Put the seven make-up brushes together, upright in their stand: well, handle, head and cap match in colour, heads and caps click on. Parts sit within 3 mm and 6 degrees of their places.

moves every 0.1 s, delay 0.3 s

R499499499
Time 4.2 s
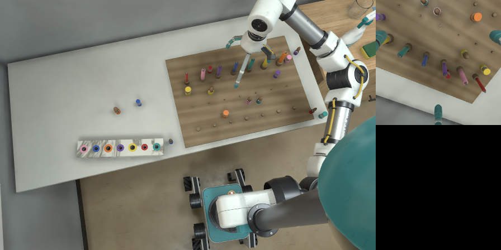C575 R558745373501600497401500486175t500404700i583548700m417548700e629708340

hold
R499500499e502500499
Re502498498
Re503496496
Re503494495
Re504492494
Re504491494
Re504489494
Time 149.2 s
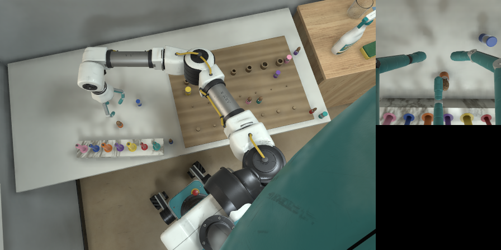C575 R418786346500600502588501452046t500471700i525515699m475515699e510708351

R507498472
R507499472
R506501473
R505504478
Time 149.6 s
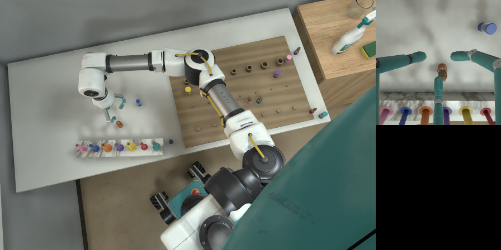C575 R419786338501600503588501452046t500471700i525515699m475515699e511709351

R503508484
R502511491
R501513496
R500513498
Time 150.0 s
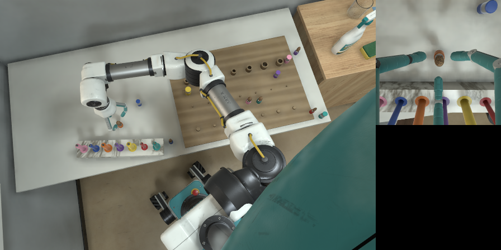C575 R421787331501600503588501452046t500471700i525515699m475515699e511711351

R500513499
R500513499
R500514499
R500515498
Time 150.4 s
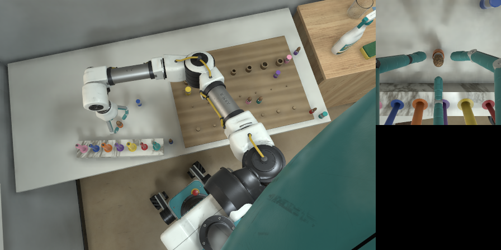C575 R421792330501600502588500452046t500471700i525515699m475515699e511713350

R500515498
R500514498t500505500i496497500m504497500
R499513499
R499512499t500501500i499499500m501499500
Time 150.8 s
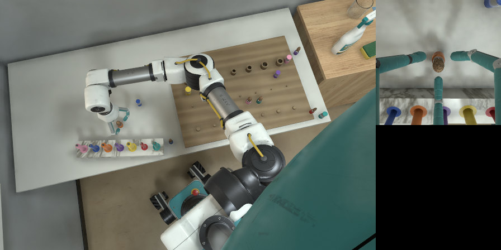C575 R421797330501600502588500452046t500471700i525515699m475515699e511715349

R500510498t500508498i490495497m510495497
R500506498t500501500i499500500m501500500
hold
R500500499
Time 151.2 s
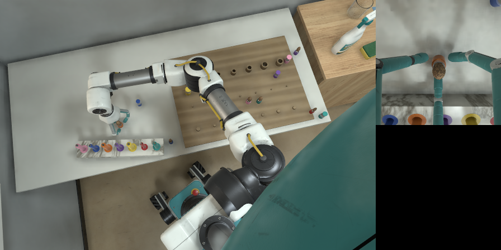C575 R421802330501600502588500452036t500475699i521512699m479512699e511718348

hold
hold
Rt500505500i496497500m504497500
Ri492495500m508495500
Rt500505500i496498500m504498500
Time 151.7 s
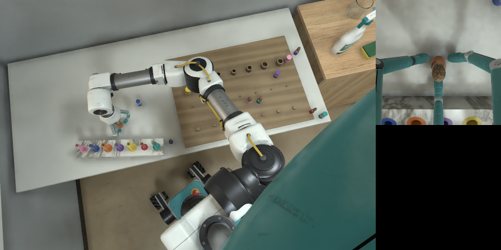C575 R421803330501600502588500452035t500476699i521512699m479512699e511718348

Rt500505500i496498500m504498500
Rt500501500i500499500m501500500
Rt500512496i484490494m517490494
Rt500524490i469482485m531481485
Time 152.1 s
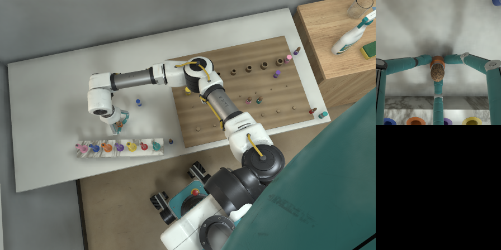C575 R421803330501600502588500452023t500482700i515509699m485509699e511718348

Rt500531486i461478479m538478479
Rt500528488i464480481m534479481
Rt500526489i466479481
Rt500526489i465478480m534476480
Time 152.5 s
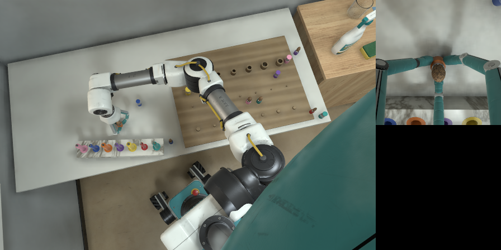C575 R421803330501600502588500452016t500485698i512508698m488508699e511718348

Rt500527489i464477480m535476480
Rt500528488i463477479m536475479
Rt500530487i462477478m537475478
R500498499
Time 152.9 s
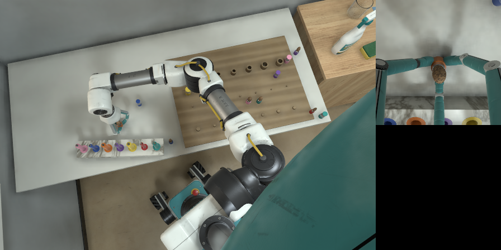C575 R421803330501600502588500452016t500485698i512508698m489508698e511718348

R500496499
R500493499
R500490498
R501486498
R501482498i462476478m537474478
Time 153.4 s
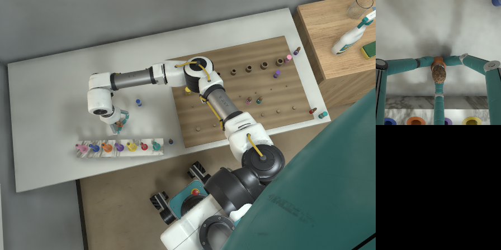C575 R421802330501600502588500452016t500485697i512508698m489508698e511718348

R501475498
R500467498
R499455499
R500444500
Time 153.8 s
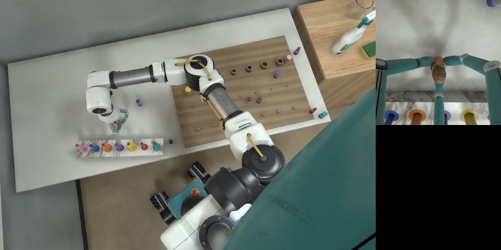C575 R422797330501600502588500452016t500485698i512508698m489508698e511715349

R499437499
R498435496
R495441485
R491450469t500529488m537473477
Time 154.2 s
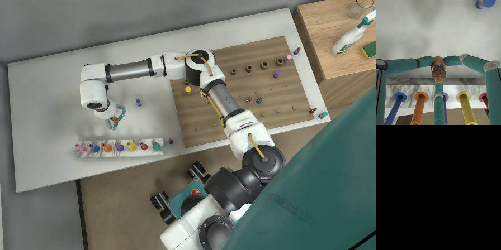C575 R421779330500600502588501452016t500485698i512508698m489508698e511707352

R486466454
R482480444
R481494443e467503479
R484504450
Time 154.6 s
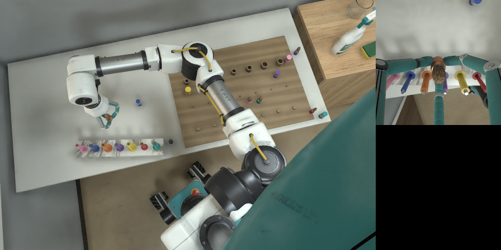C575 R419762322501600502588501452016t500485698i512508698m488508698e505699350

R488511462
R493515477
R496514488
R499509495i463475478
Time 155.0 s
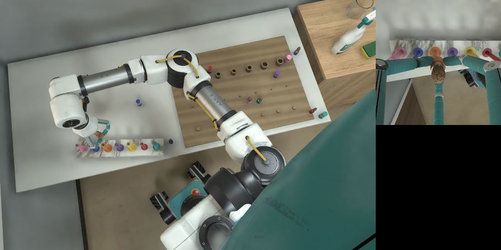C575 R412762305501600503588500452016t500485698i511508698m488508698e494700344

R500503497500500501500
hold
hold
hold
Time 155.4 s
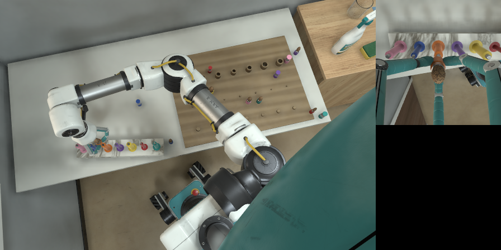C575 R411766302501600502588500452016t500485698i512507698m488507698e493702342

R500501499500500499500
R500503499499500498500m537472477
R500505499499500497500i462475477
R500507498499500497500
R500509498
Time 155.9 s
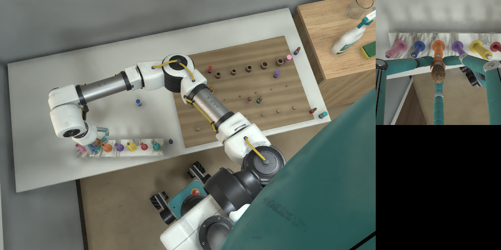C575 R412766302501600502588500452016t500485698i512507698m488507698e493702342

R500509498
R500509499
R500508500t500531487i463475478m539474476
R500508500
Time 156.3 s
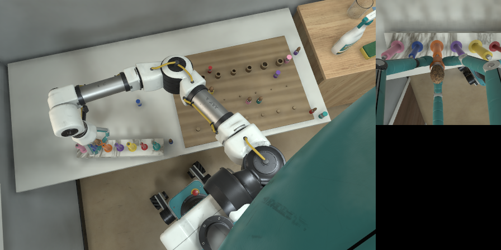C575 R412769302504600501588497452016t500484698i511507698m488506698e492704341

R500506499
hold
hold
hold
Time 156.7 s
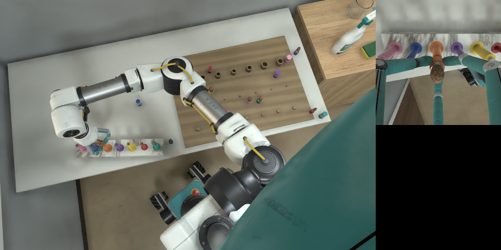C575 R412772303504600501588497452016t500484698i511507698m488506698e492705341

R500500498t500531488i464474478m538473476
hold
R500501498
hold
R500501498
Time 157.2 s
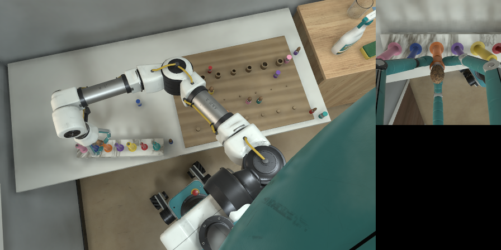C575 R412773302504600501588497452016t500484698i511506698m488506698e492705341

R500501498
R500502498
R500503499
R500503499
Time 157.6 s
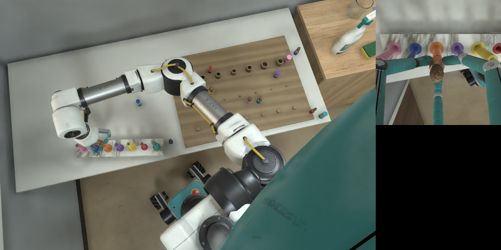C575 R412773302504600501588497452016t500483698i512506698m488506698e492706341

R500504499
R500504498
R500505498
R500505498500500499500
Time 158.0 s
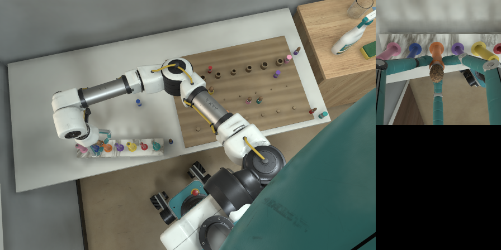C575 R412774302504600501588497452016t500483698i512506698m488506698e493706341

hold
R500504499
hold
Rt500532487i464474478m536473477
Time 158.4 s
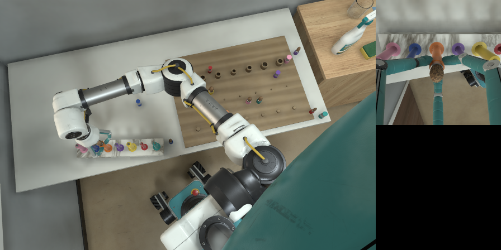C575 R412775302504600501588497452016t500483698i512506698m489506698e492707341

hold
hold
R500504499
R500505499
R500506499
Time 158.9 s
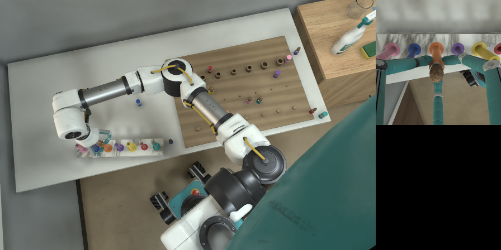C575 R412775302504600501588497452016t500483698i512506698m489506697e492707341

R501506499
R501507499
R500506499
R500505499i464475479m535473479
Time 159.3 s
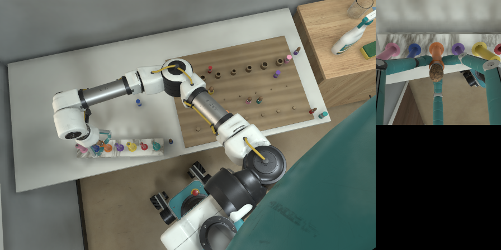C575 R412776302504600501588497452016t500483698i512505698m489506697e492707341

hold
hold
R500506499
R500507499
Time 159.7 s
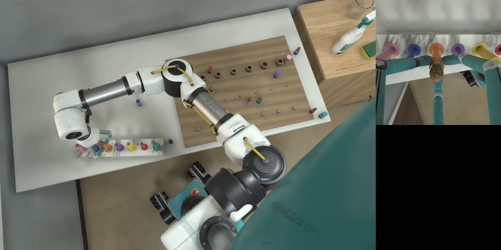C575 R412776302504600501588497452016t500483698i512505698m489506697e492707341

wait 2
R501505500
R501503500
R500501499
R499500498
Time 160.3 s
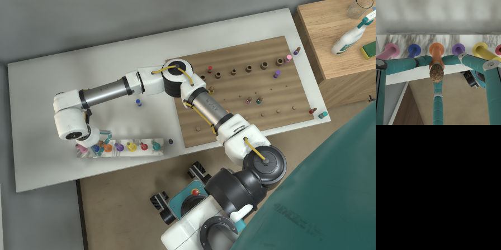C575 R412776302504600501588497452016t500483698i512505698m489506697e492707341

R499498498
R500496498m534472479
R500494499
R500492498
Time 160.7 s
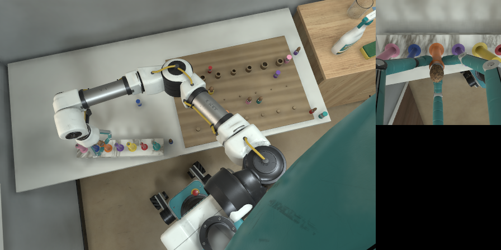C575 R412776302504600501588497452016t500483698i512505698m489506698e492707341

R500491498
R500493498
R500495499
hold
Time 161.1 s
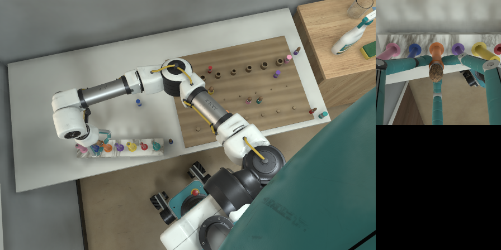C575 R412774302504600501588497452016t500483698i511505698m488505698e492706341

hold
hold
R501501498
R501502498
R501504498
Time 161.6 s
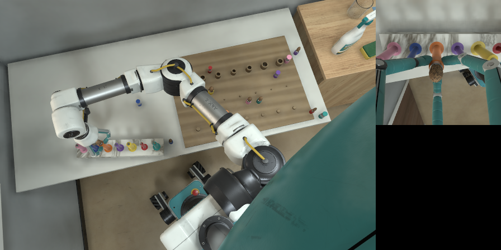C575 R412773302504600501588497452016t500483698i511505698m488505698e492705341

R501505499
R501505499
R501505498
R501503498
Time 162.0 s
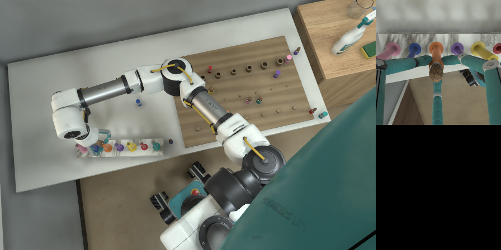C575 R412774302504600501588497452016t500483698i511505698m488505698e492706341

R500502498
Rt500533486i466475479
hold
hold
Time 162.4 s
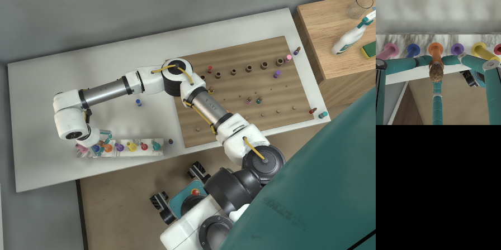C575 R412776302504600501588497452016t500483698i511505698m488505698e493707341

Rt500517494i482487491m518486491
R500500499t500501500i500500501m500500501
Rt500499500i501501500m499500500
Rt500499500i501501500m499501500
Rt500498500i501500499m499500499
Rt500498500i502501500m498501500
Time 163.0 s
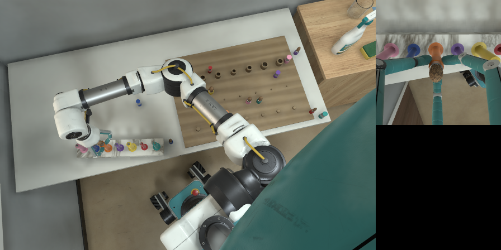C575 R412776302504600501588497452020t500481698i513506699m486506699e493707341

Rt500494500i508505500m493505500
R500499498t500494501i507505501m493505501
Rt500497501m495504501
Ri502502501m498502501
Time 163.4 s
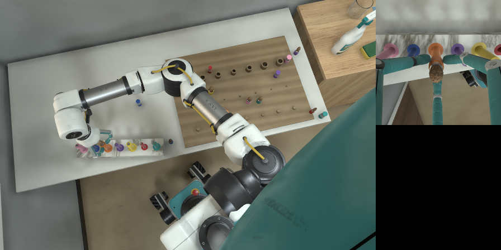C575 R412776302505600501588496452027t500477699i516508698m484508698e493707341

R500498498
R500495499
R500492499
R500489499
R500487499
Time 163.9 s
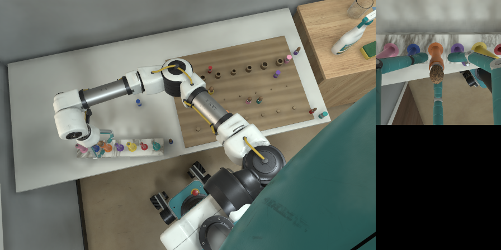C575 R412776302505600501588496452037t500474700i521512699m478512699e493707341

R499485499
R499483499
R500481499
R500480498
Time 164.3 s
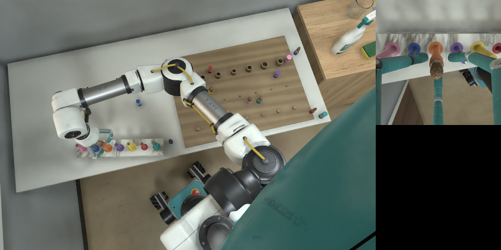C575 R412773302504600501588497452037t500474700i522512699m478512699e492705341

R501480498
R501480498
R501480499
R500483500
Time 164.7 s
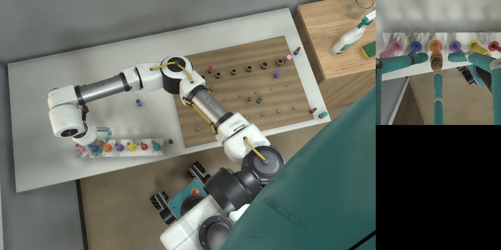C575 R412766302504600501588497452037t500474700i522512699m478512699e492702342

R500489499
hold
hold
hold
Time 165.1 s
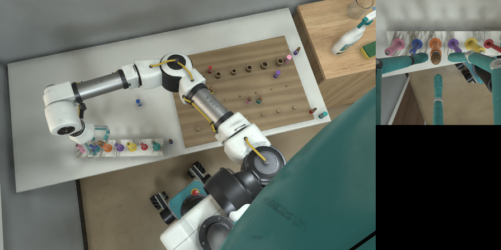C575 R412760302504600501588497452037t500474700i522512699m478512699e492699342

R503493499e502493503
R507487500e506484506
R517483502500502500500
R529485503500503500500
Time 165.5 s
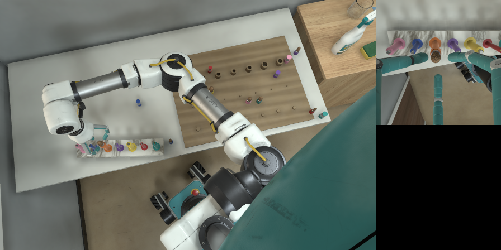C575 R413760302505600501588496452037t500474700i522512699m478512699e492698342

R543491505500506501500
R553495507501507501500
R559498507501508500500e548491528
R562499507500508500500
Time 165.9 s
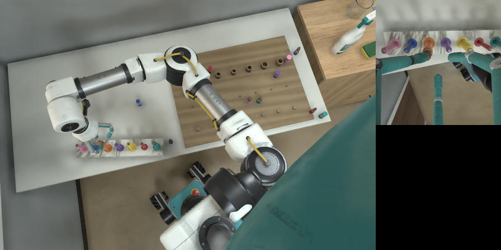C575 R421755303504600501586497450037t500474700i522512699m478512699e498694347

R562499507500508500500e553490524
R562500507500508500500
R561500507500508499500
R560500507500508499500
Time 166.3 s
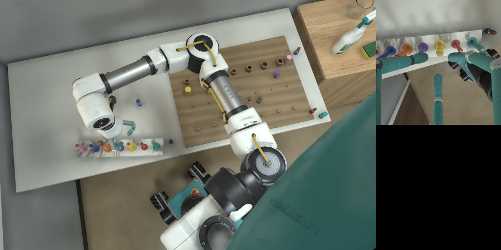C575 R442754306502600502581499442037t500474700i522512699m478512699e516692356

R559504506500508499500
R557511506500508500500
R549524504500509500500
R539537503500509500500
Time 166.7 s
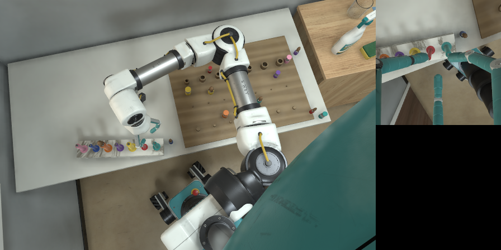C575 R463755309502600502575500434037t500474700i522512699m478512699e535692361

R524549501500508499500
R512555499501508500500
R504553499501507500500
R502546499501505500500e510520496
